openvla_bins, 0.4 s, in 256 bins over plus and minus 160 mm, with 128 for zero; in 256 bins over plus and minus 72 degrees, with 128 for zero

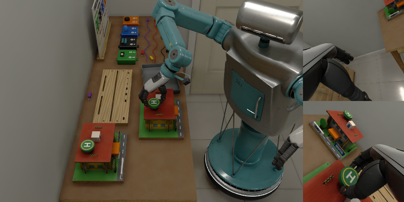R 10 4 1178, 1 72 70, -97 17 -16, 44, tips 15 17 124, 22 76 125, 4 75 125. L 400 153 824, 1 71 70, 87 -35 35, 96, tips 15 12 123, 21 -106 124, 4 -106 125. Base. Camera 981, -1 -71 -70

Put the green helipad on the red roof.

128 134 134 128 128 128 78 128 128 128 128 128 128 128 128 128 128 128 128 128 128 128 255 128 128 128 128 128 128 128 128 128 128 128 128
